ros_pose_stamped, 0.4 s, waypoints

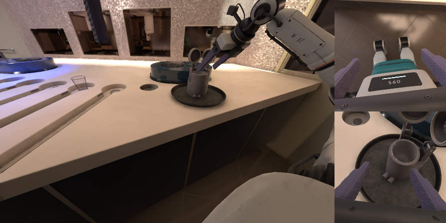R 499 -541 202, 69 -12 -71, -17 -98 0, 86. L 305 -6 331, 0 0 -100, 0 -100 0, 128. Camera 143 -51 325, 68 -48 -56, -57 -82 0
right_pose: {position: {x: 0.4991, y: -0.5408, z: 0.2025}, orientation: {x: 0.922, y: -0.080, z: 0.377, w: 0.034}}
right_gripper: {position: 0.0855}
left_pose: {position: {x: 0.3050, y: -0.0056, z: 0.3312}, orientation: {x: 1.000, y: 0.001, z: 0.000, w: 0.002}}
left_gripper: {position: 0.1280}

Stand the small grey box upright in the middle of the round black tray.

right_pose: {position: {x: 0.4946, y: -0.5393, z: 0.2026}, orientation: {x: 0.924, y: -0.082, z: 0.372, w: 0.031}}
right_gripper: {position: 0.1280}
left_pose: {position: {x: 0.3052, y: -0.0057, z: 0.3311}, orientation: {x: 1.000, y: 0.001, z: 0.000, w: 0.002}}
